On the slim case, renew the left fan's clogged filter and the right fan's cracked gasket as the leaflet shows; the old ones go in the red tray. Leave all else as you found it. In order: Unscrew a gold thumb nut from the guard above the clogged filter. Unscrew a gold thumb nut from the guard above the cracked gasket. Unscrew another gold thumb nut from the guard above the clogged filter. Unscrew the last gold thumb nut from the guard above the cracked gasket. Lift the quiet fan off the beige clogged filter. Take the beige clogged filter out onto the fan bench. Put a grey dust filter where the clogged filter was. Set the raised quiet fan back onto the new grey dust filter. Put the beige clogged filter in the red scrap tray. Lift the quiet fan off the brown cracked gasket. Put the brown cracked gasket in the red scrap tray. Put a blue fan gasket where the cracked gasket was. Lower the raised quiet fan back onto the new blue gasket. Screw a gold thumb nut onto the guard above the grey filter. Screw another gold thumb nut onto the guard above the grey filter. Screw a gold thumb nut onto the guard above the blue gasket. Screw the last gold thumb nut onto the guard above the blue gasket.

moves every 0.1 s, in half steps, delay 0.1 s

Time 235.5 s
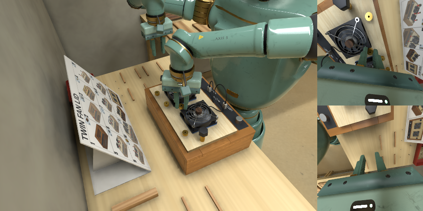C546 R494620439500600500408500460029e471586504 L512629371500600500402500521016e578558346

L498500501500582500500
L500500500500598500500
L500502500501602502500
L501500502501602502500
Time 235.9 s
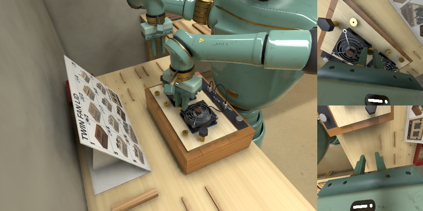C546 R494620439500600500408500460029e471586504 L512629371500600499438501578016e577565341

L501500502500602500500
L500500500500604500500
L500500500500602500500
L500500500500602500500
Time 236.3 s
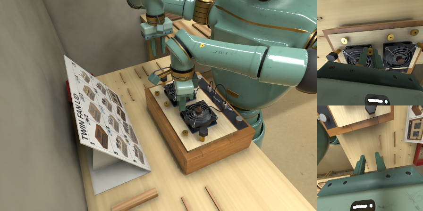C546 R494620439500600500408500460029e471586504 L512629371500600499511501599016e577574338

L500502500500602500500
L500502500500602500500
L500502500500600500500
L500502503500602500500
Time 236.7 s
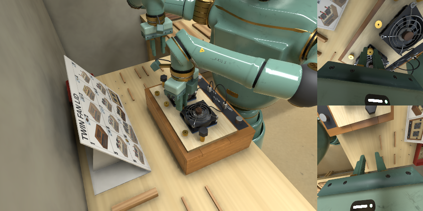C546 R494620439500600500408500460029e471586504 L512629371500600500577501564016e575582336

L500502503500602500500e490546501
L500502503500602500500
L500502503500600500500
L500500503500600500500
